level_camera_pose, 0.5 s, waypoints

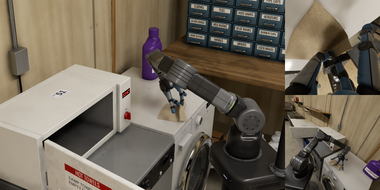R 201 944 1824, 50 84 -20, 78 -54 -31, 0, tips 0 -5 149, 99 0 142, 0 8 151, -96 0 143. Camera 1845, 1 44 90, 100 -2 0
R550736706550584480578446469000t500500500i500500500m500500500r500500500

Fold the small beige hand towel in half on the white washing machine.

R538741711559577476572437472000t500521487i503500498m500468479r495500497
